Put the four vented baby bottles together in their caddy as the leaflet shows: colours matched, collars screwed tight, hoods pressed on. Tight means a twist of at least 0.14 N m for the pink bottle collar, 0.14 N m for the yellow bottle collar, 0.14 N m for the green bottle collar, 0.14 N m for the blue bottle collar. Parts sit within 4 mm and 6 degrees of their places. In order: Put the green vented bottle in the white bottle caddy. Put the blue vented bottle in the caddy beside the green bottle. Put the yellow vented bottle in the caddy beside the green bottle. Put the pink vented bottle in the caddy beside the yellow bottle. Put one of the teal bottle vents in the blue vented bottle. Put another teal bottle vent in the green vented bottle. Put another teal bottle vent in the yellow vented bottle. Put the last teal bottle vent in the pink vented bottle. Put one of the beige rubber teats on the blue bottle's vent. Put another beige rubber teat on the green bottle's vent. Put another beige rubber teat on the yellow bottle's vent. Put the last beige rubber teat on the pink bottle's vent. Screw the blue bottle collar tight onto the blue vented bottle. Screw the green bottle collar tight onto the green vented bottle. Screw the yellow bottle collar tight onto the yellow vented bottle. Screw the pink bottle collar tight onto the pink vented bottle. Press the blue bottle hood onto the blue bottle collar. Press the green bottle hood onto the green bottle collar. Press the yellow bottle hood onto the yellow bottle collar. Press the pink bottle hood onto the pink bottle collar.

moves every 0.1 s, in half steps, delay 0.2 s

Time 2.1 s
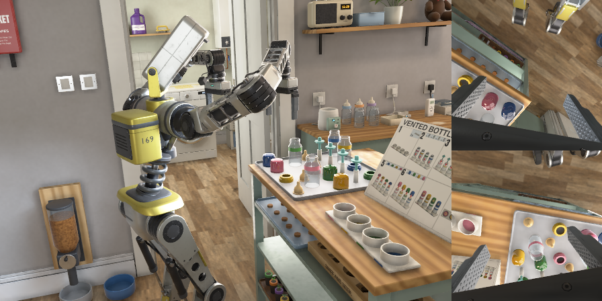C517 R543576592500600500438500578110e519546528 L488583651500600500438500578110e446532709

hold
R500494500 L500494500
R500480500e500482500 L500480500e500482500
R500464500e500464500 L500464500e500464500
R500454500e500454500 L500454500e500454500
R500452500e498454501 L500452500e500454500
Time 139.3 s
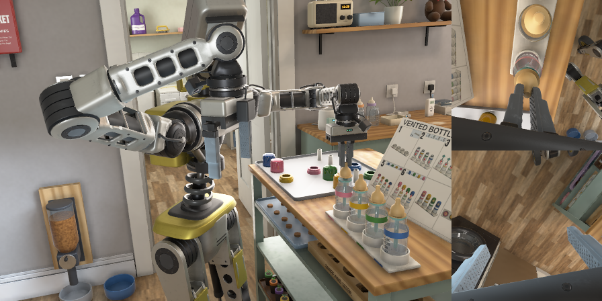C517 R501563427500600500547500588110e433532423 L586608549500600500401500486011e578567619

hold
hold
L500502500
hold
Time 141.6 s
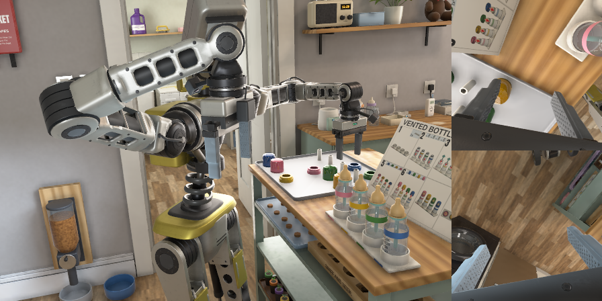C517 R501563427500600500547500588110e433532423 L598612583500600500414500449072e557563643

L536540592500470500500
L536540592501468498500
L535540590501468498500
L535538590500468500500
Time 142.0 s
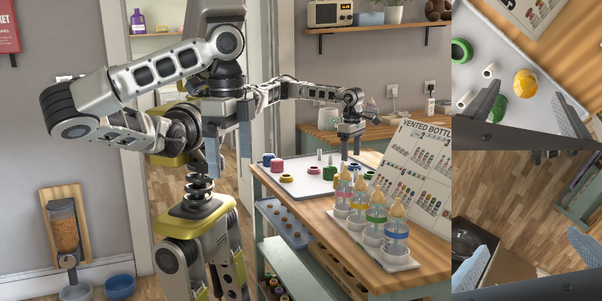C517 R501563427500600500547500588110e433532423 L605620603499600500429499430072e549561648

L536534592500470500500
L536532594502470499500
L537532596502468499500
L537532596500468500500
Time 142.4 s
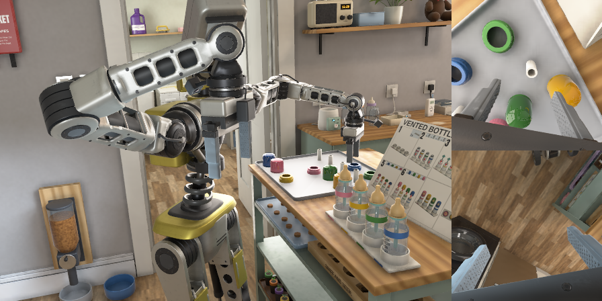C517 R501563427500600500547500588110e433532423 L614629625499600500450499414072e548560649

L534534594500470500500
L530530585501472498500
L526524570501476498500
L519516545502484499500
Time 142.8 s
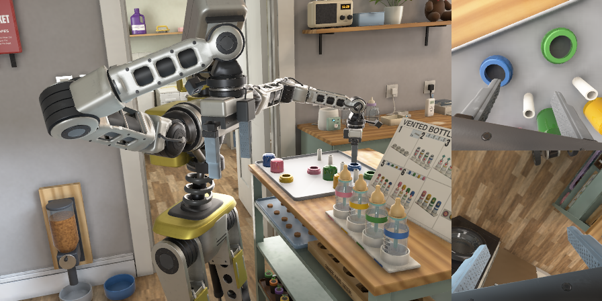C517 R501563427500600500547500588110e433532423 L622636646499600500471499404072e553564646

L509508518
hold
hold
hold
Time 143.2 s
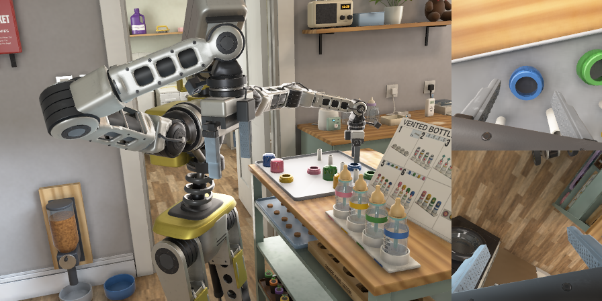C517 R501563427500600500547500588110e433532423 L626640656499600500483500401072e557567643

hold
R504504499501502498500
R508510500505506495500
R513516501510508491500e493512498
R519522501513512488500e491516496
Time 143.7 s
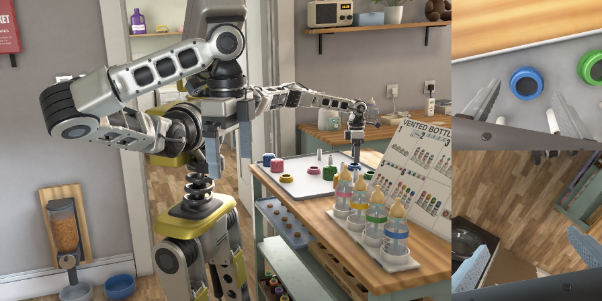C517 R501563427501600500547499588110e433532422 L626640656500600501483500401072e557567643

R525528499519516484500e490524494
R532534502522520481500e488532493
R540536501525524478500e487540491
R545540504531528477500e489544491
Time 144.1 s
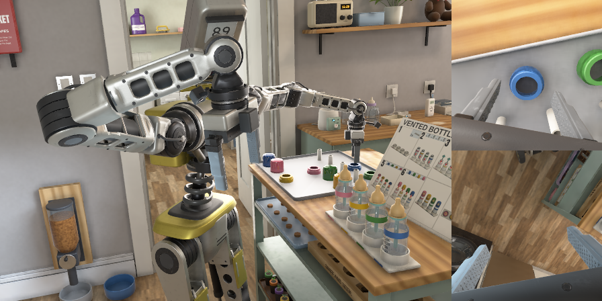C517 R505568427510599510554487583110e432536422 L626640657500600500483500401072e557567643

R552542506534532474500e490546493
R560542506538534473500e492552492
R565542509543534474500e497558490
R572542511545536475500e503564489
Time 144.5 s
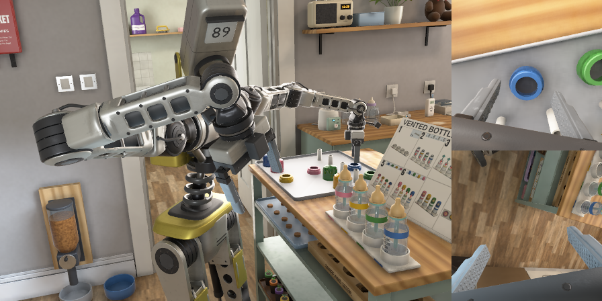C517 R515576428530592527565460564110e429544420 L626640656500600500483500401072e557567643

R577540516549540476500e505568488
R580540519552540477500e512572490
R585536522554538479500e518570491
R586536524557538482500e523564494
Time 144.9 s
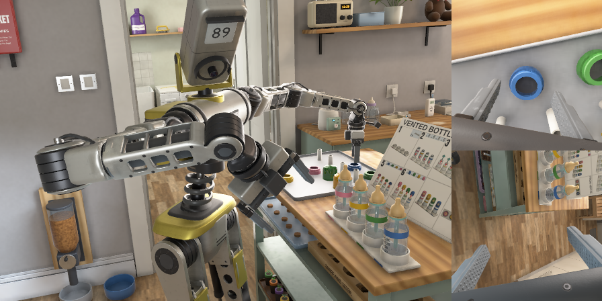C517 R530585430555571543568432527110e429557418 L626640656500600501483500401072e557567643

R587534528558538486500e530564496
R582538535559536490500e537564498
R580538540558534492500e541558499
R577538545557532497500e546554500
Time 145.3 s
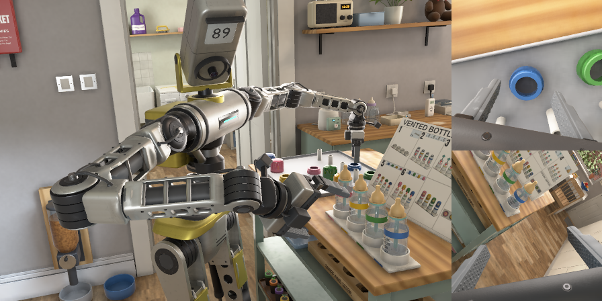C517 R548593436576543549559422477110e435573416 L626640656500600501483500401072e557567643

R572538551554530500500e551550503
R565540555552526502500e553546504
R556540559549524503500
R550542561543522507500
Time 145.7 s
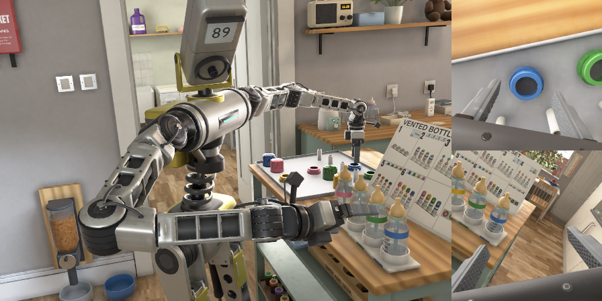C517 R565602445588521542546440434110e445585416 L626640656500600501483500401072e557567643

R542540563540518508500
R534538561536516509500
R527538559529514508500
R521536554525512508500e548514509
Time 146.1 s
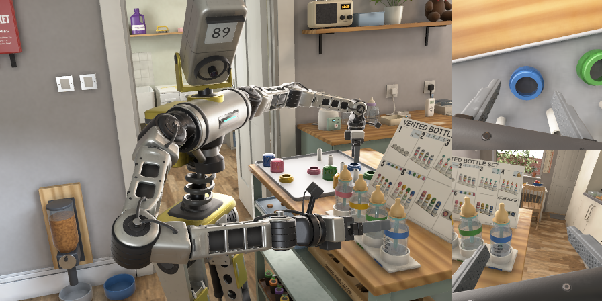C517 R576610458594511533535468412110e457593418 L626640656500600501483500401072e557567643

R513534548521512509500e546506508
R510528543517510508500e541504507
R506524538514508506500e535504507
R504520530510506506500e531502506
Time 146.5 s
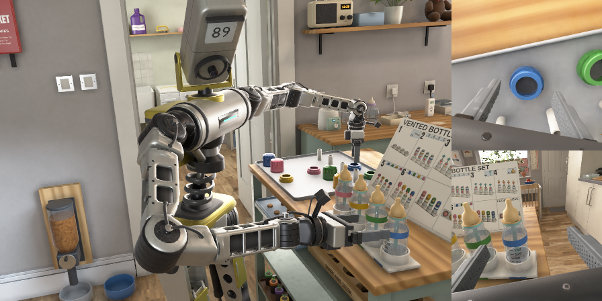C517 R581618470596511526527489404110e467596420 L626640656500600501483500401072e557567643

R501516525507504504500e524500506
R499512519505504505500e518500503
R501508510e511500503
R501504504502502501500e506500500
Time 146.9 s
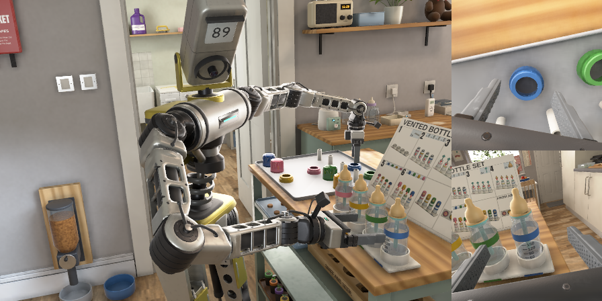C517 R582622476597513522523497403110e474597421 L626640656500600501483500401072e557567643

R501502502
hold
hold
hold
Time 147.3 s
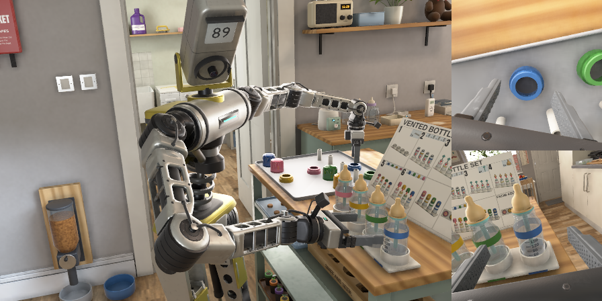C517 R582624478597514521521500402110e476597422 L626640656500600501483500401072e557567643

R500520500500500500460 L500524500
R500536500 L499546502
R500528500 L497548503
L497532503
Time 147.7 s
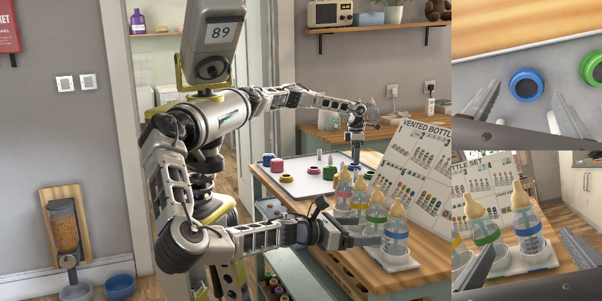C517 R582625478597514521521500402092e476598422 L626641656500600500483500401072e558568643

L498516501
hold
hold
R500500500 L500500500500500500460
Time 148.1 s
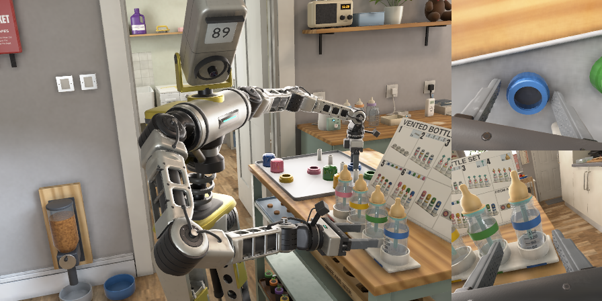C517 R582629478597514521521500402070e475600423 L625649657500600500483500401072e559570641

L500500500500500500460
L500500500500500500460
L500500500500500500490
L500494500500500500490
L498468501500500500490
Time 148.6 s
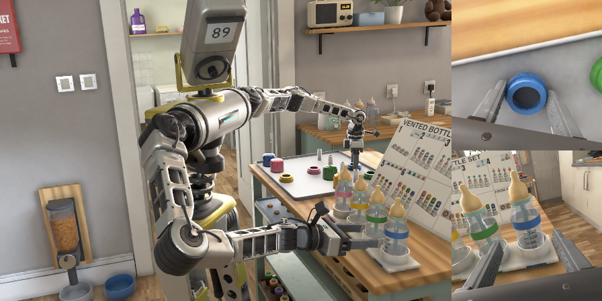C517 R582629478597514521521500402070e475600423 L625649657500600500483500401056e559571641

L498438501
L502412499
L500400494
L496398476
